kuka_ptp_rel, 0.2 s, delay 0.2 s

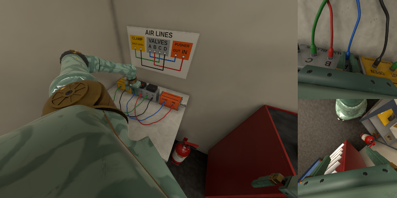R joints 107 36 -110 118 -113 88 -126, 390 -133 177, 0 0 -100, 0 100 0, 110. L joints 102 97 -125 88 104 -65 42, 305 634 56, 10 6 -99, -52 86 0, 12. Torso joints 396. Base. Head 59 45. Camera 90 71 576, 37 61 -70, 85 -52 0

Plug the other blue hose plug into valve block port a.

R: PTP_REL {A1 -0.03, A2 -0.10, A3 0.00, A4 -0.14, A5 0.03, A6 0.01, A7 -0.05}
L: PTP_REL {A1 -0.14, A2 -0.58, A3 -0.34, A4 -0.76, A5 0.62, A6 0.46, A7 -0.39}
L: GRIP(32.5)
